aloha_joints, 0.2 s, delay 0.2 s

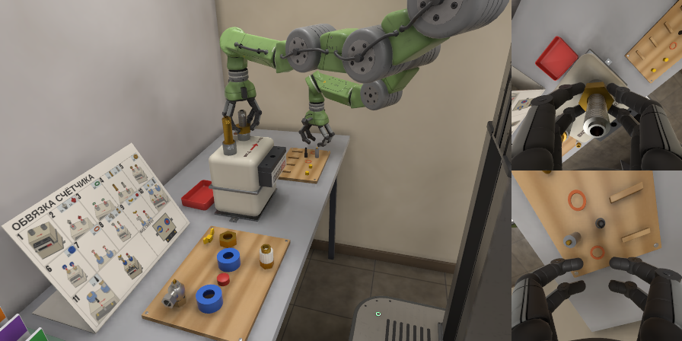R joints 37 21 1 69 143 112 126, 455 -481 745, 0 0 -100, 94 -34 0, 33, tips 18 -25 130, 18 24 131, -18 24 130, -18 -24 131. L joints -31 55 21 18 143 114 -145, 612 -123 950, 0 -1 -100, -75 -66 0, 30, tips 19 21 146, 18 -24 146, -18 -24 147, -18 23 146. Torso joints 736. Base. Camera 147 891 1370, 35 -81 -46, -93 -36 -7
[-0.541, 0.952, 0.375, 0.311, 2.489, 1.991, -2.538, 0.24, 0.019, 0.021, 0.146, 0.018, -0.024, 0.146, -0.018, -0.024, 0.147, -0.018, 0.023, 0.146, 0.647, 0.375, 0.025, 1.204, 2.503, 1.950, 2.207, 0.26, 0.018, -0.025, 0.130, 0.018, 0.024, 0.131, -0.018, 0.024, 0.130, -0.018, -0.024, 0.131, 0.736, 0.000, 0.000, 0.000]

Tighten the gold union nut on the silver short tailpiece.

[-0.541, 0.953, 0.329, 0.379, 2.467, 2.029, -2.134, 0.31, 0.019, 0.028, 0.146, 0.018, -0.030, 0.146, -0.018, -0.029, 0.146, -0.018, 0.030, 0.147, 0.646, 0.376, 0.024, 1.203, 2.503, 1.950, 2.208, 0.26, 0.018, -0.025, 0.130, 0.018, 0.024, 0.130, -0.018, 0.025, 0.130, -0.018, -0.024, 0.130, 0.736, 0.000, 0.000, 0.000]
